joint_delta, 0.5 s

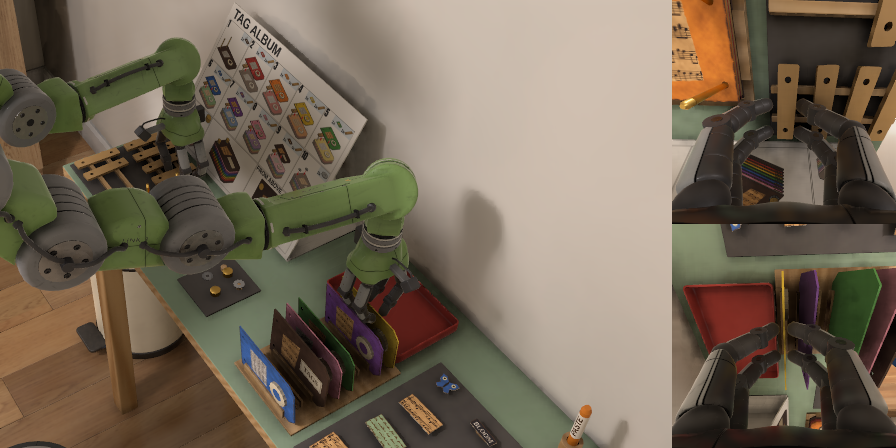R joints 4 33 27 27 146 106 -41, 641 -231 95, 0 0 -100, -100 -7 0, 8, tips 19 -12 146, 18 12 147, -18 12 146, -18 -12 146. L joints 10 21 8 61 35 -109 -61, 555 285 15, 0 0 -100, -7 100 0, 25, tips 18 20 146, 18 -21 146, -18 -21 146, -18 20 146. Torso joints 789. Base. Camera -11 -1001 1239, 43 58 -70, 84 -53 8

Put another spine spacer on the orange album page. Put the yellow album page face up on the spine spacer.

R500500500500500500500492t500506500i500492500m500494500r500505500 L500500500500499501500490t500494500i500505500m500505500r500495500 B500500500
